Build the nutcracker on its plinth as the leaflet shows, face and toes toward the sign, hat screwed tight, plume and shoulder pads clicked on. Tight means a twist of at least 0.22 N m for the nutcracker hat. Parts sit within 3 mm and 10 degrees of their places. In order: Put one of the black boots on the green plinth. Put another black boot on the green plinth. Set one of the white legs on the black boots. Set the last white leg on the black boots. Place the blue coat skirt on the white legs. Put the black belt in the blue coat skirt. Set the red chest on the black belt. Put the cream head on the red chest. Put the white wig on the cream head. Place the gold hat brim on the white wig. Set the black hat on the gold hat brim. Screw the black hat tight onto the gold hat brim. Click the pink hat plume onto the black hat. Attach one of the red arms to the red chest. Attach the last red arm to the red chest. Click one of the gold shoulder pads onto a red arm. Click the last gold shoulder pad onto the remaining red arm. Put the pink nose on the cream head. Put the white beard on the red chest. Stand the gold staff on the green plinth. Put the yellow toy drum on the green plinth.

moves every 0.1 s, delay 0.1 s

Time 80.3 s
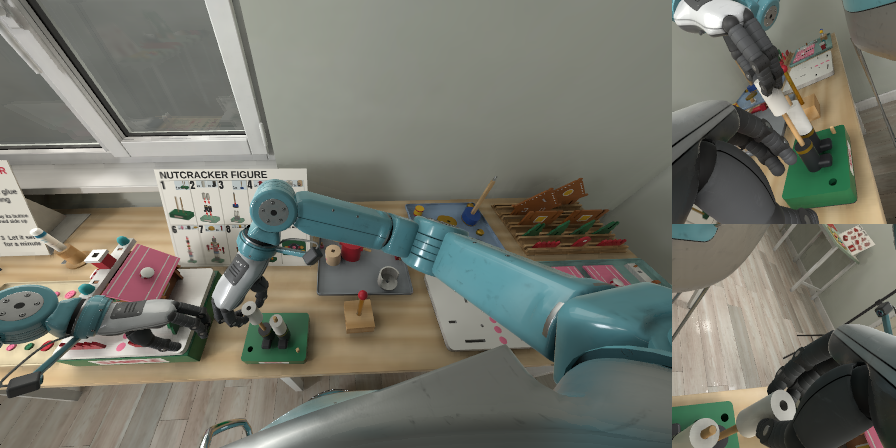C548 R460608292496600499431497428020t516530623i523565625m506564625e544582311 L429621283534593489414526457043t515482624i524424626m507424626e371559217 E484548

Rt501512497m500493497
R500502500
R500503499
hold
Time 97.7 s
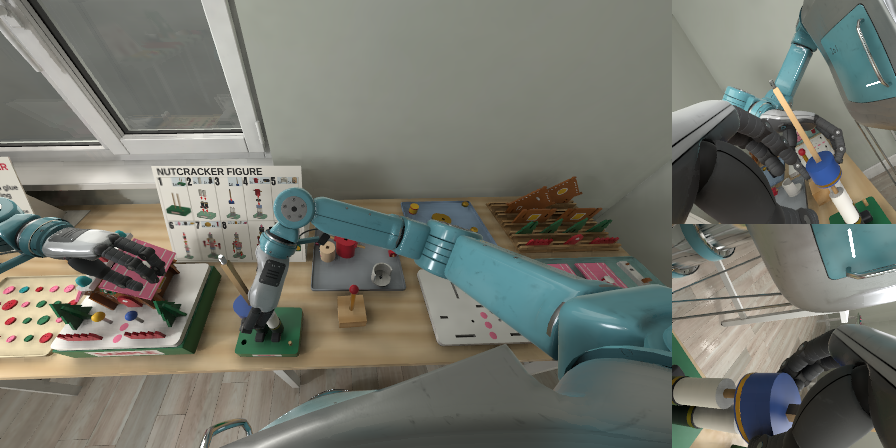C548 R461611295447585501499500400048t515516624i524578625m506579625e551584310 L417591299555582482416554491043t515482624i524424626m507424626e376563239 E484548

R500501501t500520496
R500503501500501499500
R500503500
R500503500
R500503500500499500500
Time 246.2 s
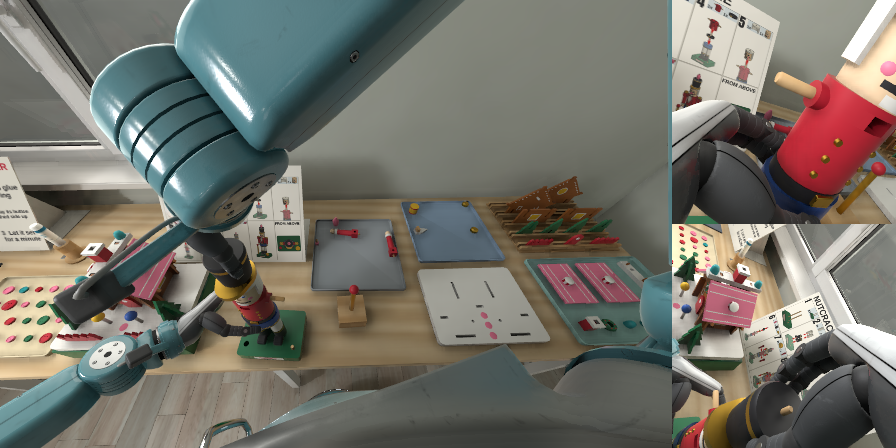C548 R462566295500600501430500572046t516513625i524573625m507575626e541481293 L461618295594534501500501400048t515487624i525424626m507423626e380581212 E484548

hold
Rm500488496
Ri498491498 Lt502477496i498512498m499512497
Rt502513499i499495499m500493498
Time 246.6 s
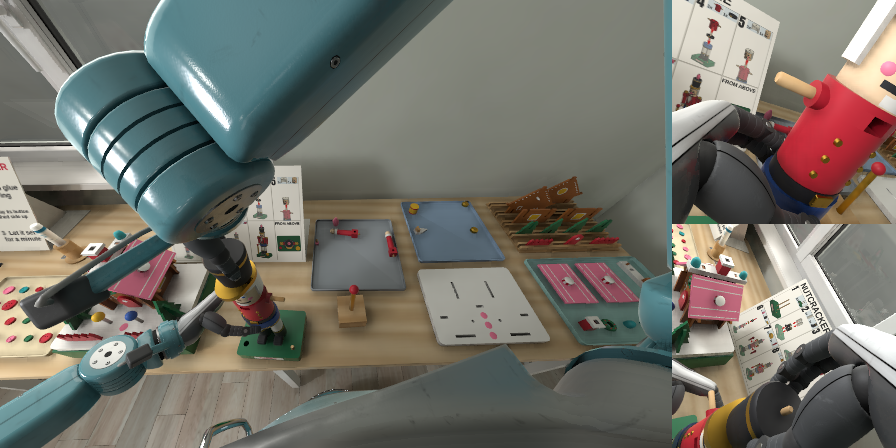C548 R462566295500600501435500576046t515513625i524573626m507575626e540481293 L461618295594534501500501400048t515487624i525424626m507423626e380581212 E484548

Rt500502500i500499500m500499500
Rt500499500i500501500m500501500
Rt500499500i500502500m500502500
Rt500499500i500502500m500502500
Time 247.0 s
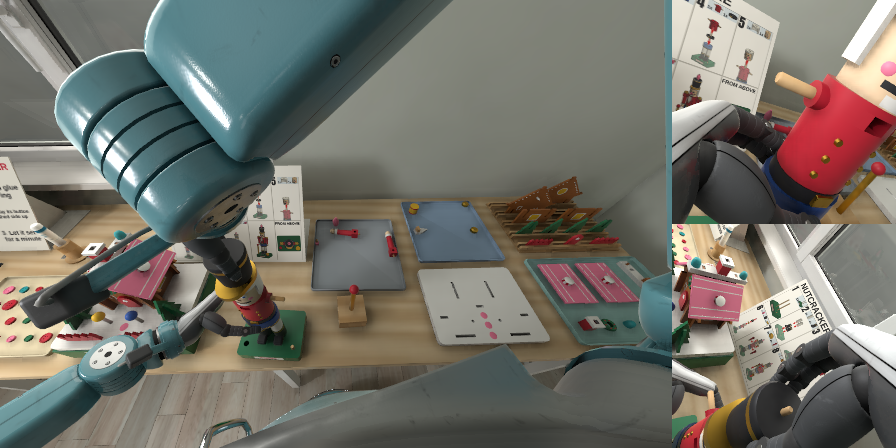C548 R462566295500600501435500576048t515512625i525574626m507576626e540481293 L461618295594534501500501400048t515487624i524424626m507423626e380581212 E484548

Rt500498500i500502500m500502500
Rt500494499i499510499m500508499
Rt500492499i499516499m500511499
Rt500495500m499508500
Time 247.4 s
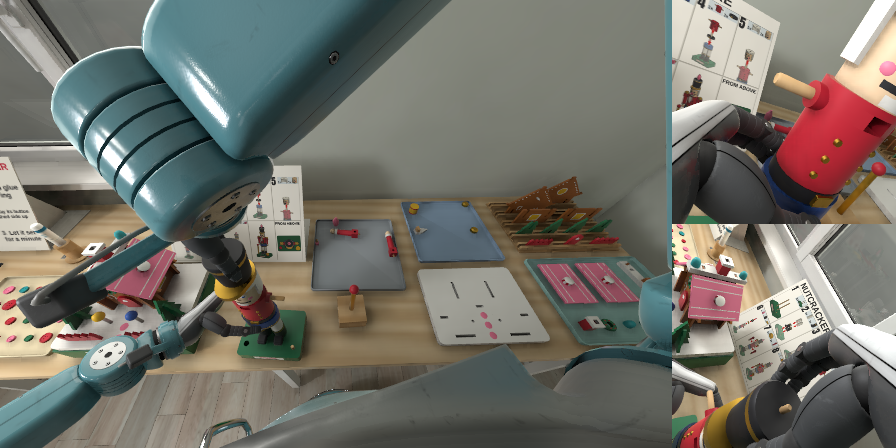C548 R462565295500600500435500576053t515510625i525577626m507579626e540481293 L461619296594534501501502400048t515487624i524424626m507423626e380581212 E484548

Rt500499500i500505500
R501500500500492500500i500498500
R501500499500472500500
R502500499499457500500
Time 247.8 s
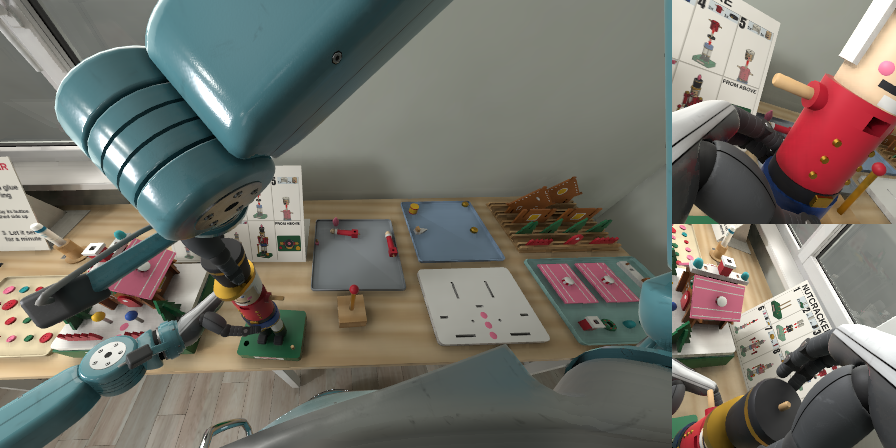C548 R462565295500600501434500575070t515505624i524591625m506588626e541481294 L461619296594534501501502400048t515487624i524424626m507423626e380581212 E484548

R502501500499454500500 Lt503476496
R500500501500457500500
R499500500500458500500e518552540
R499500500500458500500e511568542
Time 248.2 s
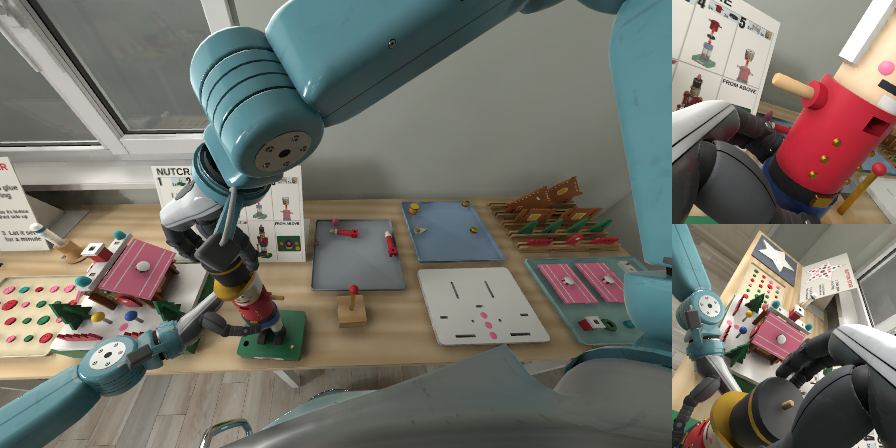C548 R462565294501600500402501519068t515505624i524588625m506588626e553493308 L461619295594534501501501400048t515487624i524424626m507423626e380581212 E484548

R501501502500457500500
R501501501500454500500
R500500499500451500500
R499500500500449500500
